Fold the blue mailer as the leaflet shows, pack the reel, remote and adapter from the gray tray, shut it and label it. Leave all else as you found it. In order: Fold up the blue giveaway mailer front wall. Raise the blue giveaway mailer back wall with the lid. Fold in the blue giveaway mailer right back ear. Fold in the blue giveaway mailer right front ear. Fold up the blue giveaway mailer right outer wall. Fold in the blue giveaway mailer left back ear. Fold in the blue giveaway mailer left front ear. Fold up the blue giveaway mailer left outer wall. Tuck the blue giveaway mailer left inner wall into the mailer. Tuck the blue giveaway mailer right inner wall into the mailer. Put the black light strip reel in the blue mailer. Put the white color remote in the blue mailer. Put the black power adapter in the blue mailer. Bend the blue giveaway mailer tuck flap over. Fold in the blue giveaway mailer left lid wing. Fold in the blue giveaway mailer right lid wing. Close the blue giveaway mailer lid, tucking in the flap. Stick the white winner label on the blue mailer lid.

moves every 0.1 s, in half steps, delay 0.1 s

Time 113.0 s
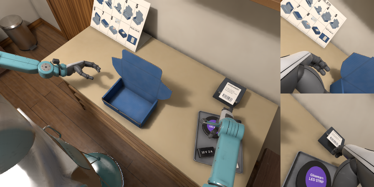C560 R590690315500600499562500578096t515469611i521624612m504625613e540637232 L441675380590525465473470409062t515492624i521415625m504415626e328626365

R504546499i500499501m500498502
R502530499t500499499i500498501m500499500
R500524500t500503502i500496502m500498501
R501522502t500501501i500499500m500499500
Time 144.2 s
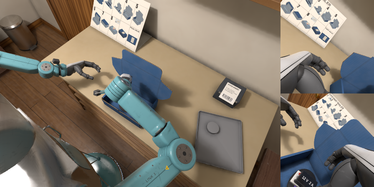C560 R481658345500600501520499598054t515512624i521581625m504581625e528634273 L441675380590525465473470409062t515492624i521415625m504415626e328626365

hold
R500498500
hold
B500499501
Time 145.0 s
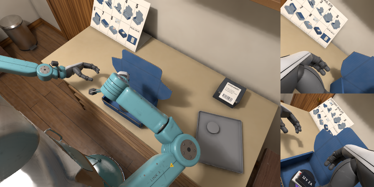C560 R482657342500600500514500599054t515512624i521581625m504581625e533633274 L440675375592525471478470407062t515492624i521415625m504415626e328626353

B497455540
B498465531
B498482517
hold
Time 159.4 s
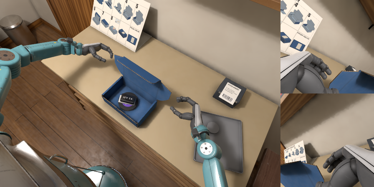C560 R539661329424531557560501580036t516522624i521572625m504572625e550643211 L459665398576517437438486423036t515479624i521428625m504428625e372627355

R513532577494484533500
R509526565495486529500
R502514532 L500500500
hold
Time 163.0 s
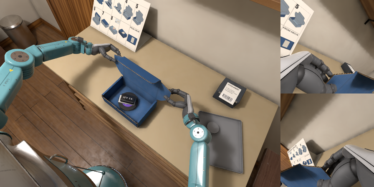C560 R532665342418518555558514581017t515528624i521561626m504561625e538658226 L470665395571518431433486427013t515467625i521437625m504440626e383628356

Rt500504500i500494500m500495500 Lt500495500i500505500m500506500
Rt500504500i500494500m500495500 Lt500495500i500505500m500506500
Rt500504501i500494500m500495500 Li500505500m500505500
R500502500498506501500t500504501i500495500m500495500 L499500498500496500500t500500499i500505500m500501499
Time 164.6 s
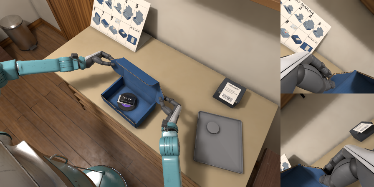C560 R524665337454519587589513544000t515537624i521550625m504551625e523676216 L466665386594520472475487404000t516460625i521448625m503447626e351639345

R473504499497520500500 L502506470498482501500e493598447
R470504498497520500500 L500508472498480501500e500592446
R468504498497524500500 L503508469498476501500e512590444
R462506500494528499500e425528527 L507510461497472503500
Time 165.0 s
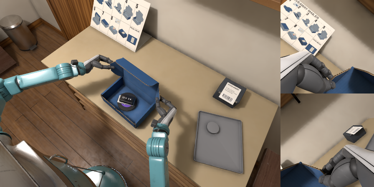C560 R521665336467521592594513531000t515537624i521550625m504551625e510684218 L466665382596522485488488402000t515461625i521448624m503446626e351657334

R457506501494532502500e431518532 L507510458495468504500
R457508504494532505500e440510538 L510512461494468502500
R458510508494532505500e447506540 L512512464493468501500
R459512510494530505500e454500542 L514514463491470502500
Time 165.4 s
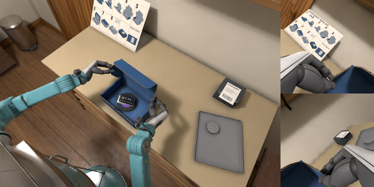C560 R515665335491523597599514506000t514536625i521550626m504552626e498686224 L465665376596525509513487402000t515461625i521447625m503444627e359674321

R458516508495528507500e460498540 L513518462493470501500
R455522505495528507500e466496535 L511524460493472501500
R457528501495524504500e477496526 L507530461494476499500i499510496m502514493
R460532499497516503500i498487494m500489494e490496516 L504534463494484499500
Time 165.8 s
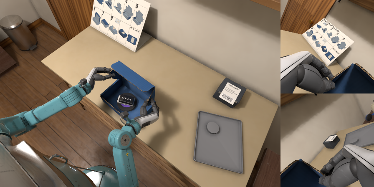C560 R510667334514524596597516482001t513536624i522551626m504554627e491686230 L466667371591526532537485408002t514461625i522446625m503443628e370684309

R466540496495506504500e504498505 L500538469494492499500m502516492
R472544494e509502492 L496542475
R481548492494496505500e506506482 L494546479
R488548492t507518494 L493546485
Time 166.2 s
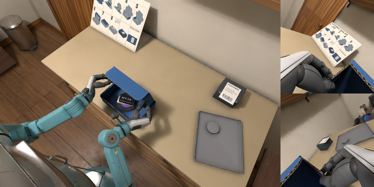C560 R505673330522524595595515474002t512537624i522552626m503555627e492686229 L462674366588525539544485411001t513461625i522446625m506443628e369686301

R492548493 L496548488494504502500t506481493
R495548494492494506500 L497550493494504505500
R496538495 L501540494
R498524501
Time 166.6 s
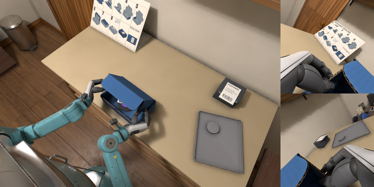C560 R504680328521525595596516475001t513537624i522551626m503554627e491688225 L460680364588526539544485411000t514460624i522446625m507444627e365686297

hold
R499512506495498504500 Lt507481493i498510496
hold
Lt507483494i498509497
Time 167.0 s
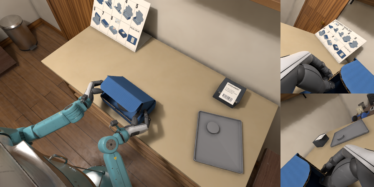C560 R504681328521525594596516475001t513537624i522551626m503554627e491688225 L460681364588527539544485411000t514460624i522446625m507444627e365686297

Lt503492498i499504499m499506498
Lt499500500i501500500m500499500
Rt507518494 Lt500501500i501499500
Lt500501500i501499500m501498500
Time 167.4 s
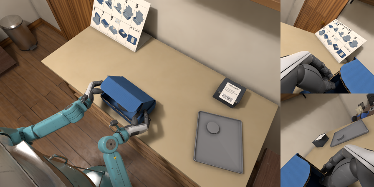C560 R504681328521526594595516475001t514537624i522551626m503554626e491688225 L460681364588527538543484411004t514463625i522444625m507443627e365686297

L504508499t500501499i500498499m501498499
Lt500503499i500497499m501496499
Lt501509500i500490500m500490499
Lt501514500i500483500m499487499
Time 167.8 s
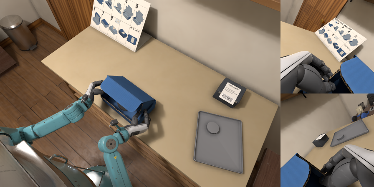C560 R504681328521526594595516475001t514537624i522551626m503554626e491688225 L461682364589528537543483411013t514466624i523439625m508438626e365686297

Ri498486494m502488493 Lt501516500i499477499m496481497
Lt500517500i498479499m496481498
R500508500 Lt500517500i498485500m498485500
Li499495501m500493501
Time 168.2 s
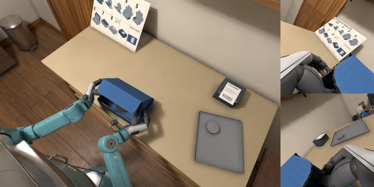C560 R504682328520526594596516475000t516536625i521550625m506552625e491688225 L461682364589528537542483411057t515486625i521413625m504415624e365686297

hold
hold
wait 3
R502510499
hold
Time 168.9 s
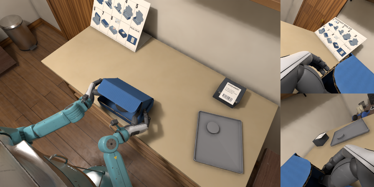C560 R504682328520526595596516476000t516536625i521549625m506552625e491688225 L461682364589528537542483411065t515493625i521413625m504413625e365686297

R502512499
R502512499 L488498492500510500500
R502514499t503519493i499489496m499491496 L471496483500524500500
L449494495499540498500
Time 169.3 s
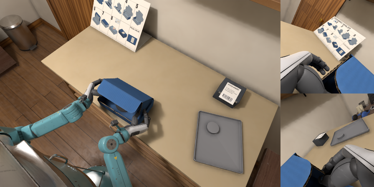C560 R503682328519526595596516476000t517536625i521549625m506551625e491688224 L458682362591528530535483408065t515493625i521413625m504413625e358684299

L434492520497552497500e363398566
L440478546501556504500e384370591
L460460568512552518500e425350620
L486450578519542526500e471356623
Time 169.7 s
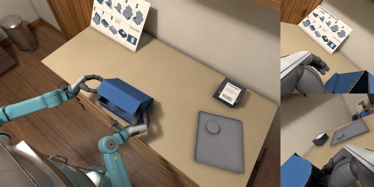C560 R503682328520526595596516476000t517536625i522549625m506551625e491688224 L447676370593535492496489401065t515493625i521413625m504413625e335658318

L507452576520532528500e506386603
L518454570517524527500e526416580
L521450558518522532500e532444559
L521442539523528538500e538464547
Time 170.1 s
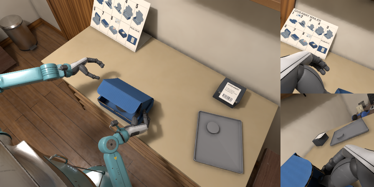C560 R504683328520526595596516476000t517536625i522549625m506551625e491688224 L449668383583553482481498402065t515493625i521413625m504413625e339639336

L523438507527536543500
L525438477527540543500
L526442453527540543500
L533444435528540541500
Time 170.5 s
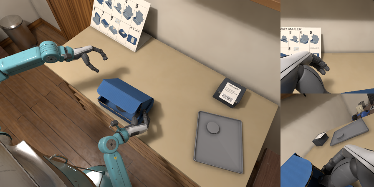C560 R503683328520526595596516476000t517536625i522549625m506551625e491688224 L453656379556579476454506411065t515493625i521413625m504413625e347635344

L538450423528540541500
L545458415527540543500
L556472414527540543500
L569490414527538543500
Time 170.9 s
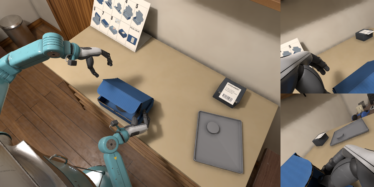C560 R503683328520526595596516476000t517536625i522549625m506551625e491688224 L461648362523596482429504430065t515493625i521413625m504413625e366634352

L577518420524536540500
L582548426522532534500
L564558446516522523500
L531544475507510512500
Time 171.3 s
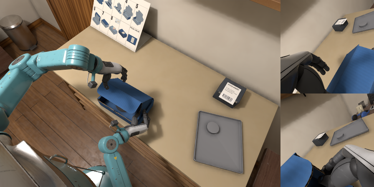C560 R504683328520526595596516476000t517535625i522548625m506551625e491688224 L476656347496600496415494448065t515493625i521413625m504413625e392634354

L506530495
L498526501
Rt502520493i498491496 L498520501e487504500
hold
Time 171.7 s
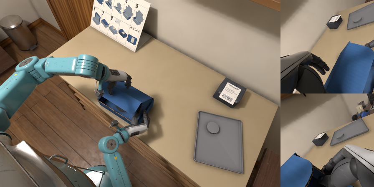C560 R504683328520526594596516476000t517535625i522548625m506551625e491688224 L477661347494600496415493448065t515493624i521413625m504413625e392636354

hold
hold
hold
Lt501500500
L501502502
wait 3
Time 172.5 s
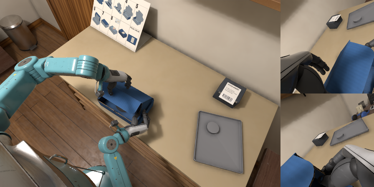C560 R504683328520526594596516476000t517535625i522548625m506551625e491688224 L477661347494600496415493448065t515493624i521413625m504413625e392636354

Rt501511497i499496499m499496498 L487510487505488493500
R501506502t501500500i500501500m500499500 L476514476510478487500
Rt500499500m500501500 L481510479507484489500
Rt500499500i500502501m501502500 L495506494503494495500
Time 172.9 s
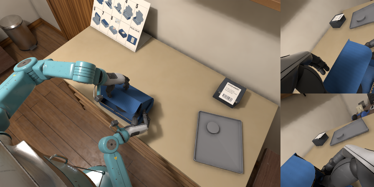C560 R504683328520526594596517476001t516533625i522548625m505551625e491688224 L474663344500600500420500440065t515493624i521412625m504413625e388638353

Rt500499500i500503501m501503500 L501506502
R500502497498498501500t501499499i500504501m501503500 L501510504502500496500i501502500
R495500481498486501500t500493499i500514500m500509500 L502514506502500496500t500499500
R494498461500472500500t499487499i501524499m499514500e549502437 L504516505503500497500
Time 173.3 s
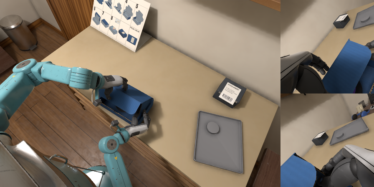C560 R503683326515528595596517479009t516530625i522552626m506556625e493688222 L474665344503600502421504439066t516494624i521413625m504413625e387639353

R520494448501454502500t499484499i499522499m498515500e598486405 L505516503503500497500t499499500
R550488444501444502500t499484500i499520500m499517500e634460386 L504516505502500496500
R575470440495454491500t500484500i499516500m499519500e639434395 L505520506502500496500t499498500
R588454440489470473500i500512500m500515500e623420414 L505526509503500497500i500502500
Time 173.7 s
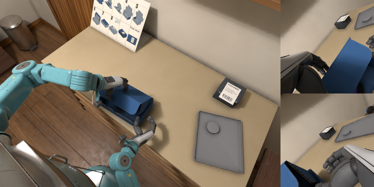C560 R511680315484529594598515512053t515511624i521580626m505578625e517681201 L475667345506600504421507439067t515495624i522413625m504413625e386641352

R589448451483486457500t500495500e596424443 L503528507503500497500t499497500
R585450465482498445500t500501500e571436471 L502530506503500497500t500496500i499502500
R571456476479502439500t500502500 L500532503505500493500
R555464482478500438500t500501500 L497532500508502491500t500495500
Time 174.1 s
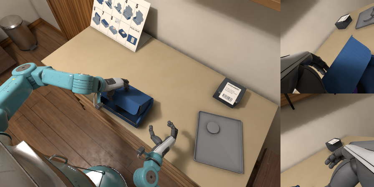C560 R526671307490543590597486518065t515507624i521586625m505586625e533667193 L476672346509599506421511440067t515495624i521413625m504413625e384644351

R543472486478500438500 L495532497508502488500
R537478488478498438500m499501500 L493530495510502487500t499494500
R532482492478498438500e522470495 L492532493511502486500i501501501
R523486494478498438500e519472498 L494532492510502487500t499494500
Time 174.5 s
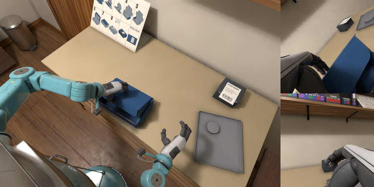C560 R536666303513557581581447524065t515507624i521586625m504586625e539660191 L475677345518597513422523442067t515495624i521413625m504413625e377649348

R517490496478498438500e513482500 L497530497498500501500t499494500
R512494498478496438500e510488500 L500526500487498518500t499494500
R507498499477496439500e507492502 L500520497481498528500t499494500i500503500
R503498500479498442500 L495516491480498529500
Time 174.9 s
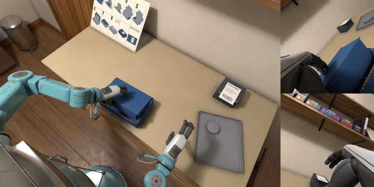C560 R540664302538557573550421536065t515507624i521586625m504587625e541657191 L474681344515598511422519441067t515494624i521412626m504412625e379649349

R500498500488500463500 L490512485482500525500t499494500m500502500
L488512482484500521500t500495500i500502500m500502500
R500500500499500498500 L491514482485500520500t501503500m500502500
L492516486485502520500m500502500
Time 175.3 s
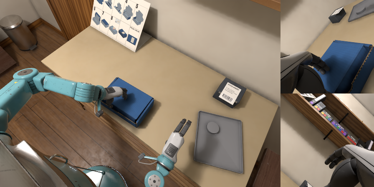C560 R541664302550553568531415543065t515507624i521586625m504587625e541657192 L472684341500600499421499439061t515488624i521413625m504412625e384648349

L495512491490502513500t500504500i500501500m500503500
hold
hold
hold
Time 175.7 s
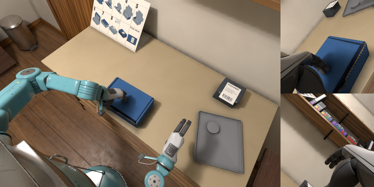C560 R541664302550553568531415543065t515507624i521586625m504587625e541657192 L471685339493600494421491440065t515492624i521412625m504414625e386648349

L500494500t500497500i501503500m500504500
L500480500498504501500t500491500i500509500m500508500
L501456502502524499500t500487500i500512500m500512500e493470513
L500442500505544496500t500494500i500508500m500507500e483460517
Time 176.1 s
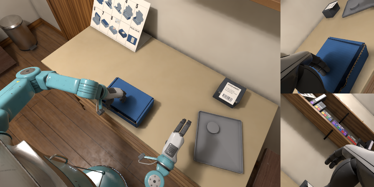C560 R541664302550553568531415543065t515507624i521586625m504587625e541657192 L471680339492600495417490446049t515485624i521421625m504422625e385645351

L503448503503554495500t500496500i500503500m500501500
L508464509503556495500t500501500i500502500m500501500
R500502500 L515474519503556495500t500497500i500504500m500503500
L521478526505556493500t500496500m500502500
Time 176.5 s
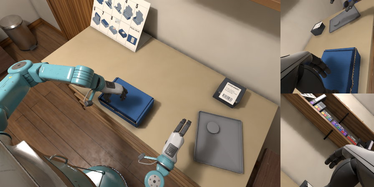C560 R541664302550553568531415543065t515507624i521586625m504587625e541657191 L472672341495600501402495483042t515482624i521426625m504425625e382639353

L526482536504558492500t501488498i500508499m500504499
L530484543504558492500t500499500i500501500m500501500
L536488551505556493500
L541490557505556493500
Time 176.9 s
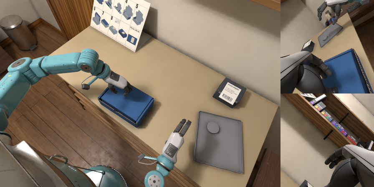C560 R541664302550553568531415543065t515507624i521586625m504587625e541657192 L479668350501600504403500524034t515477624i521429625m504428625e386637354

L546492566506558495500i500498500
L544494564506554495500
L528498541503534497500
L510500515502512499500
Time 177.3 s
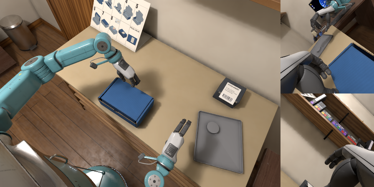C560 R541664302550553568531415543065t515507624i521586625m504587625e541657192 L487667362506600505418502557037t515479624i521427625m504427625e401634353

hold
hold
B501500501
B505500511
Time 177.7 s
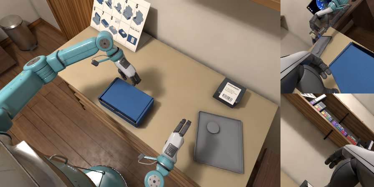C560 R541664302550553568531415543065t515507624i521586625m504587625e541657192 L487667362506600506418502557037t515479624i521427625m504427625e401634353

B512499528
B519499543
B522500549
B519500544
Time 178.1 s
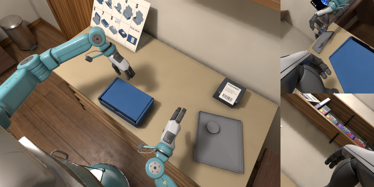C560 R537664321542553574526415546065t515507624i521586625m504587625e549657211 L476667375506600507412502547037t515479624i521427625m504427625e392634355

B512499530
R498498497
hold
hold
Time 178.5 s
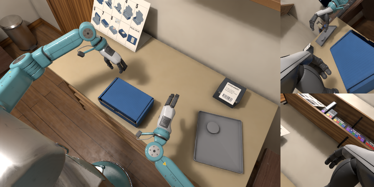C560 R534664329538553576524415548065t515507624i521586625m504587625e552657221 L471667380505600507409502542037t515479624i521427625m504427625e387634356

hold
hold
hold
R550500495500502500500t500502500i500499500m500499500
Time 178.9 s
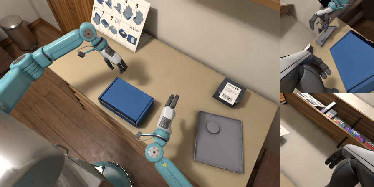C560 R534664329538553576524415548065t515507624i521586625m504587625e552657220 L471667380505600507409502542037t515479624i521427625m504427625e387634356

R600500490t500507500i500493500m500493500
R622502484500504500500t500512500i500488500m500488500
R620506485500506500500t500512500i500488500m500488500e521448463
R620508493500506500500t500511500i500488500m500488500e514458476
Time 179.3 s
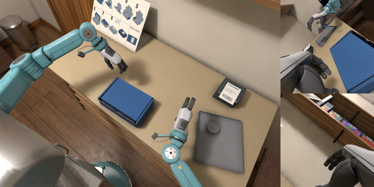C560 R560665326541553574525415547040t515519624i521574625m504574625e557646212 L471667380505600507409502542037t515479624i521427625m504427625e387634356

R623510498500508500500t500510500i500495500m500490500e509474488
R620518502500510500500t500508500i500495500m500495500e503492501
R615526509500510500500t500503500i500496500m500497500e500508516
R608534522500512500500i500498500e496524534
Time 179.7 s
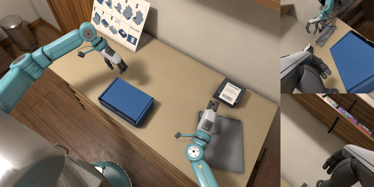C560 R585669327545553572528415545025t515527624i521567625m504567625e558644211 L471667380505600507409502542037t515479624i521427625m504427625e387634356

R601546533500514500500t500506498i500495499m500496499e490540556
R579566543500516500500t500503499i500498499m500499499e481554573
R551580547500516500500t500508498i499494499m500498499e473558579
R522558531t500499500i499500500m500500501e478540556
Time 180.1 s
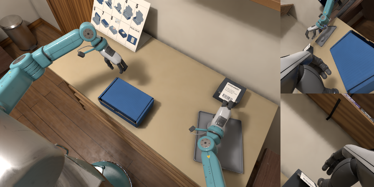C560 R600681335552553567533415542018t515531623i521564625m504565624e554654225 L471667380505600507409502542037t515479624i521427625m504427625e387634356

R505520513t500503499i500497499m500498500
R498502501t500495502i501503501m500501501
hold
R500502504t500496501i500503501
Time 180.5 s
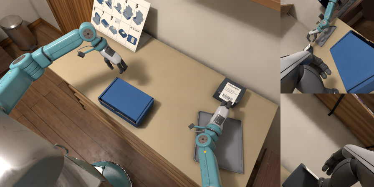C560 R601684336553553566533415542021t515529624i521564625m504565625e553656227 L471667380505600507409502542037t515479624i521427625m504427625e387634356

R511506515
R523510528
R528512534
R526510534
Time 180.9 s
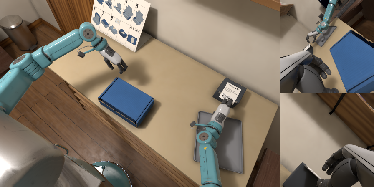C560 R605686342553553566533415542023t515528624i521565625m504565626e551657234 L471667380505600507409502542037t515479624i521427625m504427625e387634356

R521508525
R515506519
R513504515
R511502515
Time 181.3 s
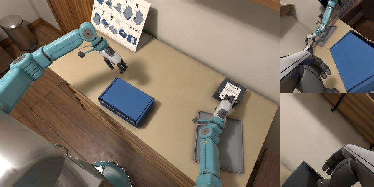C560 R609687346553553566533415542023t515528624i521565625m504565626e550657242 L471667380505600507409502542037t515479624i521427625m504427625e387634356

R505502509
hold
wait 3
Rt500505500i500495500m500494500
hold
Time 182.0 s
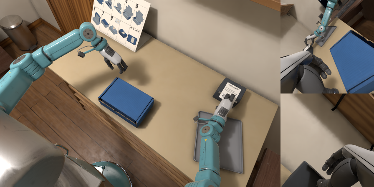C560 R609687347553553566533415542023t515528624i521565625m504565626e549657243 L471667380505600507409502542037t515479624i521427625m504427625e387634356

Ri500495500m500494500
Rt500504500i500495500m500494500
Ri500495500m500494500
Rt500504500i500495500m500494499
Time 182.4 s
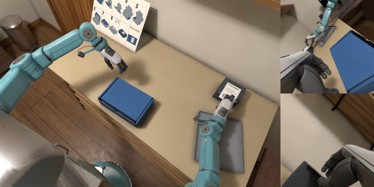C560 R609687347553553566533415542008t515534624i521558626m504556626e549657243 L471667380505600507409502542037t515479624i521427625m504427625e387634356

Rt500504500i500494500m500495499
Rt500504500i500494500
Rt500505500m501500500
Rt500501499m501499499
